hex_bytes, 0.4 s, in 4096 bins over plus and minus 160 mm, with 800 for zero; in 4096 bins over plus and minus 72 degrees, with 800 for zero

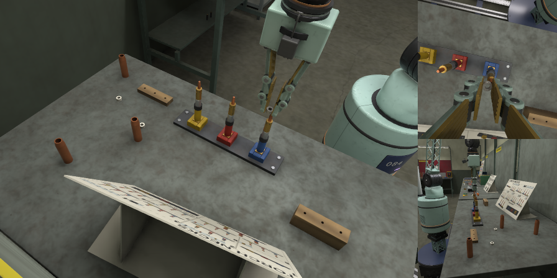R 186 481 529, -2 100 0, 89 2 -45, 17. Base. Camera 699, 5 76 65, 100 -6 0

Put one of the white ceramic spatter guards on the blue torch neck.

803818824800800800FF1800800800
